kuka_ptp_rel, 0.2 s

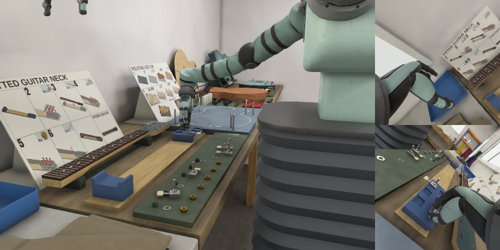R joints 46 41 -33 32 130 -107 -71, 480 -366 36, -9 3 -100, -1 100 3, 15, tips 12 25 104, 17 53 105, 3 53 105. L joints 81 75 -56 108 103 -94 81, 509 254 400, 0 0 -100, -100 0 0, 47, tips 13 2 104, 12 -80 105, 5 -36 62. Torso joints 385. Base. Camera 77 774 329, 32 -92 -24, -94 -33 0

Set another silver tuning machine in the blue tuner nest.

R: PTP_REL {A1 0.10, A2 -0.08, A3 -0.02, A4 -0.23, A5 -0.03, A6 -0.02, A7 -0.09}
R: GRIP(0.1)
R: SET_thumb({thumb_x -0.3, thumb_y -6.8, thumb_z 2.3})
R: SET_index({index_x -0.6, index_y 3.6, index_z 1.2})
R: SET_middle({middle_x -0.3, middle_y 1.7, middle_z 0.4})
L: PTP_REL {A1 -0.03, A2 -0.02, A3 0.00, A4 -0.08, A5 -0.02, A6 0.04, A7 -0.08}
L: GRIP(47.3)
